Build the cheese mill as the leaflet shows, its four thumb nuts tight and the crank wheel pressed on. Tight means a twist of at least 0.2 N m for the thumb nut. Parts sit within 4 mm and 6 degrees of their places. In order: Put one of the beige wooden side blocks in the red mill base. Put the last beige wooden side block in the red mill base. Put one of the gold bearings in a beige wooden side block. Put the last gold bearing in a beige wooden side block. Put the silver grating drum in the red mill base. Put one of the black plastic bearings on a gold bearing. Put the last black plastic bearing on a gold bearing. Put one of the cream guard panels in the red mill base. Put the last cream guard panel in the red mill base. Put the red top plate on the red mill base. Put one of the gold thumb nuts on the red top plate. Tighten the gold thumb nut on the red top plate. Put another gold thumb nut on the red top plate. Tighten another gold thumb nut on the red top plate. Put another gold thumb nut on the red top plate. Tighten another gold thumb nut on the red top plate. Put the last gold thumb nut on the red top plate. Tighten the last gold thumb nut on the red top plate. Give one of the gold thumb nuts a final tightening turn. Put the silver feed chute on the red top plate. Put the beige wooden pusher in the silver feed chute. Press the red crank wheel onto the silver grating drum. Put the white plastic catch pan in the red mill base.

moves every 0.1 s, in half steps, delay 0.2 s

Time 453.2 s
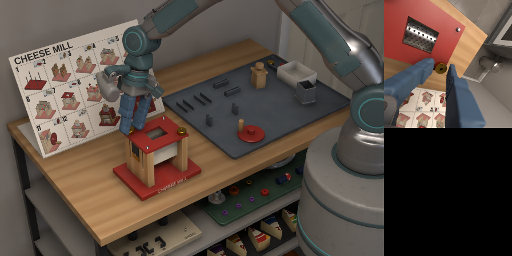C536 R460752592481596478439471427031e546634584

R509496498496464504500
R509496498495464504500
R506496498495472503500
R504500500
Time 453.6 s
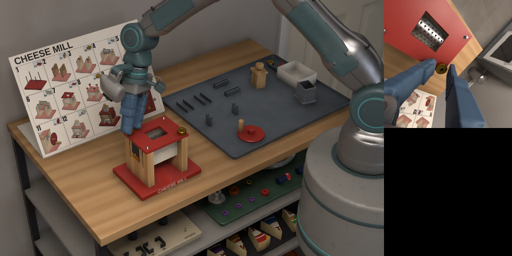C536 R461752591486594470461467414027e544636587

R504502500
R504500500500500500500
hold
hold
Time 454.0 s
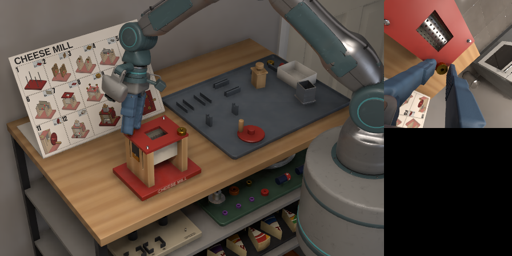C536 R462753591487594468466466412027e544637587

R502498499
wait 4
R503498501500500500473
hold
hold
hold
R504498498
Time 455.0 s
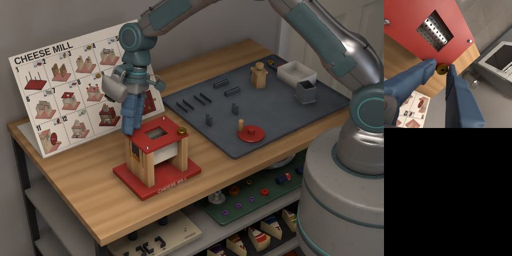C536 R461753591488594468466466412024e543637588

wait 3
R504502498
R504508498
R504512498
R504518498
R504520498
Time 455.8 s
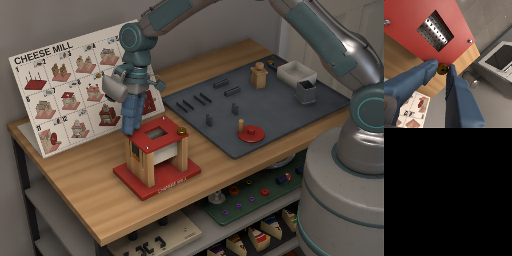C536 R461753591487594468466466412023e543637588

R504522498
hold
hold
R504522498499504498500
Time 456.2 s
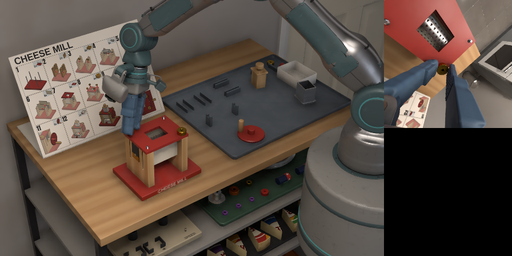C536 R461753591487594468466466412023e543638588

R502522499499508498500
R502522499499512498500
R502522499500514500500
R502522499500514500500
R502522499501514497500
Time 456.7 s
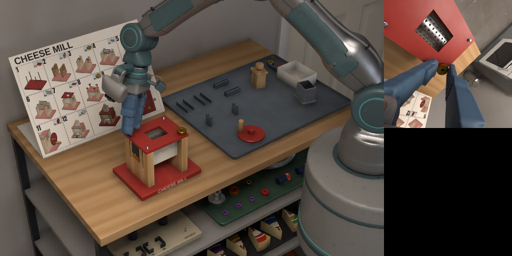C536 R461753592485594469461465415023e544637588

R502522499501516497500
R502522499499516498500
R502520499500514500500
R503520500500514500500
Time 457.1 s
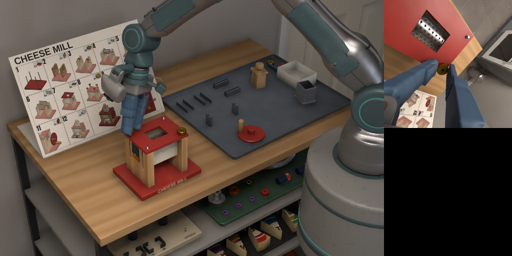C536 R461753592482594471452466419023e544636587

R503522500500514500500
R503522500499516498500
R503522500499516499500
R503522500499514499500
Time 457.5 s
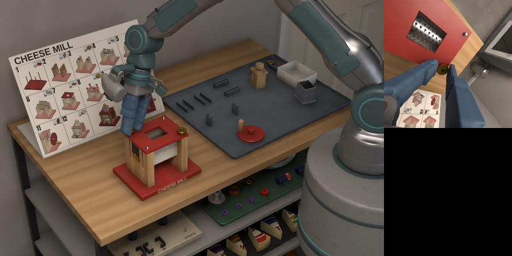C536 R460753592479594472445466424023e545635586

R503522500499514499500
R503522500499516499500
R503522500500516500500
R503522500501514498500
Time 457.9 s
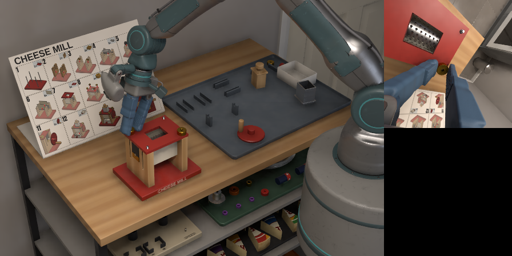C536 R460753592477594474438465430023e546634586

R503522500500514497500
R503522500498516499500
R503522500498516499500
R503524500500514500500
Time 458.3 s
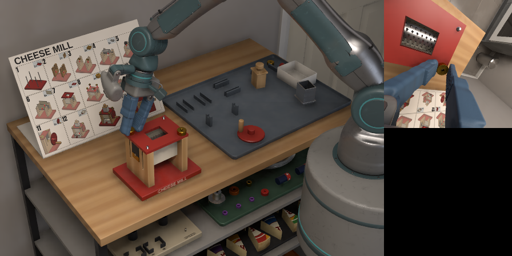C536 R460754592475594477431466436024e547633585

R503522499500514500500
R503522499498516499500
R504522500497516501500
R504524500499514502500
